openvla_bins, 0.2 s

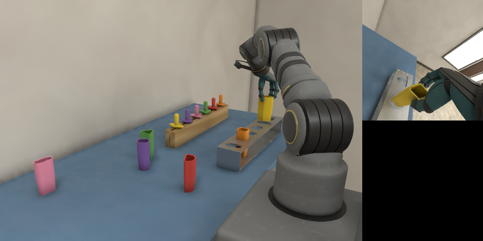R 325 -85 1205, 0 95 31, 87 -15 46, 29, tips 12 17 104, 20 59 106, 6 59 106. Base. Camera 452, 1 -95 -30

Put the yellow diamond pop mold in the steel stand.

128 131 129 128 130 127 44 128 128 128 128 128 128 128 128 128 128 128 128
